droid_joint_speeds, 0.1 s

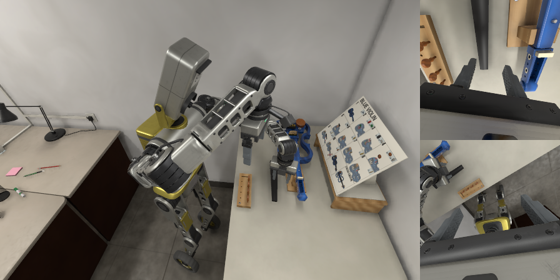R joints 130 18 -87 73 -55 114 -116, 397 -73 495, 0 0 -100, 0 -100 0, 110. L joints 64 34 -67 93 69 -98 145, 472 158 110, 1 0 -100, 100 4 1, 51. Torso joints 483. Base. Camera 524 -513 931, -40 63 -66, 88 47 -9

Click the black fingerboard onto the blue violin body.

[0.00, 0.00, 0.00, 0.00, 0.00, 0.00, 0.00, 0.00, -0.30, 0.00, -0.02, 0.09, -0.24, 0.20, 0.66, 0.54, 0.000, 0.000, 0.000, 0.00]
